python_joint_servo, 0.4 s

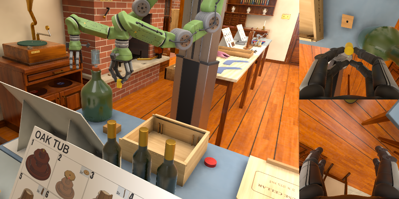R joints 28 39 -19 84 132 132 47, 527 -435 934, 0 1 -100, 56 83 1, 126, tips 18 -74 147, 18 74 147, -18 74 147, -18 -74 147. L joints -15 4 45 61 125 142 -103, 530 77 989, 1 0 -100, 46 -89 1, 17, tips 18 16 147, 18 -17 147, -18 -6 143, -18 8 143. Torso joints 834. Base. Camera 1094 922 1336, -61 -69 -40, -76 64 6
right.servo_j([0.493, 0.684, -0.326, 1.472, 2.301, 2.309, 0.824])
right.gripper.move(0.126)
right.move_thumb(0.018, -0.074, 0.147)
right.move_index(0.018, 0.074, 0.147)
right.move_middle(-0.018, 0.074, 0.147)
right.move_ring(-0.018, -0.074, 0.147)
left.servo_j([-0.261, 0.070, 0.786, 1.073, 2.176, 2.476, -1.792])
left.gripper.move(0.017)
left.move_thumb(0.018, 0.016, 0.147)
left.move_index(0.018, -0.017, 0.147)
left.move_middle(-0.018, -0.006, 0.143)
left.move_ring(-0.018, 0.008, 0.143)
torso.move(0.834)
base.move(0.000, 0.000, 0.000)

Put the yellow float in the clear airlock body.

left.servo_j([-0.314, 0.145, 1.085, 0.809, 1.932, 2.769, -1.983])
left.gripper.move(0.002)
left.move_thumb(0.018, 0.008, 0.144)
left.move_index(0.018, -0.006, 0.142)
left.move_middle(-0.018, -0.005, 0.142)
left.move_ring(-0.018, 0.007, 0.142)
